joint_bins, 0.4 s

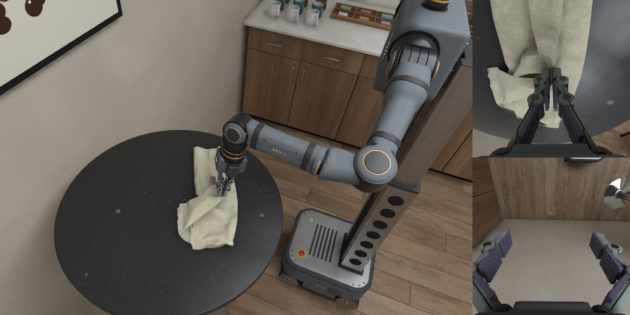R joints 3 144 112 142 -75 13, 403 -337 1417, 0 0 -100, 0 100 0, 106. L joints 0 67 95 58 -86 126, 451 522 1120, 11 14 -98, -85 -49 -17, 2. Torso joints 942. Camera 223 1088 1908, 22 -65 -73, -92 -38 5

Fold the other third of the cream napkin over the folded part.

127 128 128 128 128 128 255 129 127 127 127 128 127 2 128
